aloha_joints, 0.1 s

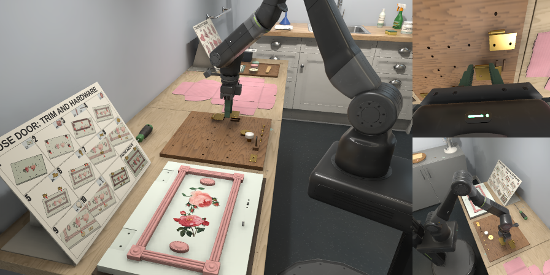R joints 1 45 87 0 48 -22, 563 -75 57, 0 0 -100, 35 -94 0, 36. Torso joints 501. Base. Camera -24 922 545, 51 -73 -46, -82 -57 0
[0.020, 0.781, 1.518, 0.003, 0.838, -0.383, 0.33, 0.501, 0.000, 0.000, 0.000]

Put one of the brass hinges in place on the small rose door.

[-0.086, 0.756, 1.560, 0.005, 0.823, -0.277, 0.24, 0.501, 0.000, 0.000, 0.000]
